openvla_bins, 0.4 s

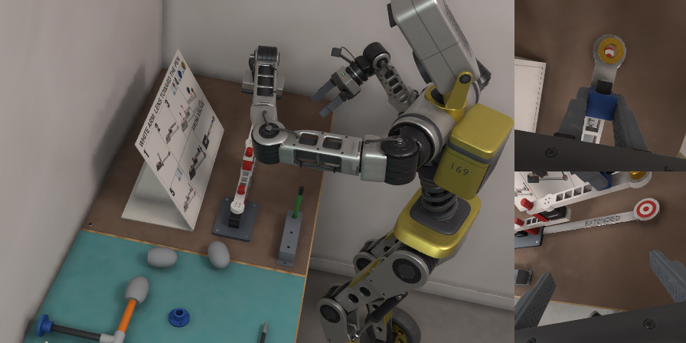R 179 -191 2013, -74 63 23, -11 -45 89, 108. L 10 -187 2021, -7 53 84, 98 19 -4, 27. Base. Camera 2219, 10 -73 -68

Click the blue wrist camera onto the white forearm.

128 128 128 128 128 128 250 129 123 123 128 128 128 0 128 128 128
